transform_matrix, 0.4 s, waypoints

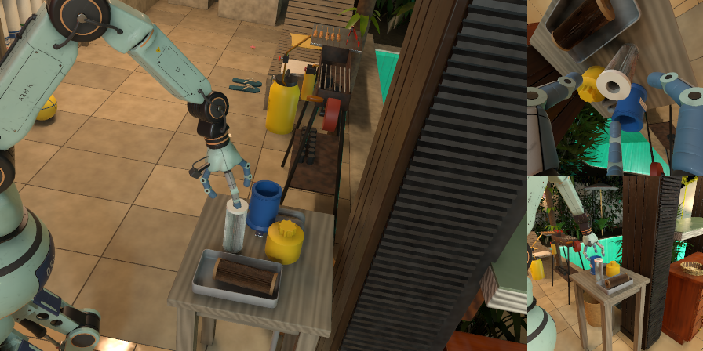R 501 87 197, 29 -12 -95, -12 98 -16, 91, tips 0 -53 146, 46 27 147, -46 27 146. Camera 344 -848 953, 20 79 -59, 98 -15 12
matrix: -0.949 -0.120 0.292 0.501 -0.160 0.980 -0.116 0.087 -0.272 -0.157 -0.949 0.197; gripper: 0.091; thumb: 0.000 -0.053 0.146; index: 0.046 0.027 0.147; middle: -0.046 0.027 0.146

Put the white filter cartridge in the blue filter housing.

matrix: -0.949 -0.121 0.292 0.515 -0.161 0.980 -0.116 0.083 -0.272 -0.157 -0.949 0.149; gripper: 0.079; thumb: 0.000 -0.049 0.146; index: 0.041 0.023 0.147; middle: -0.041 0.023 0.146
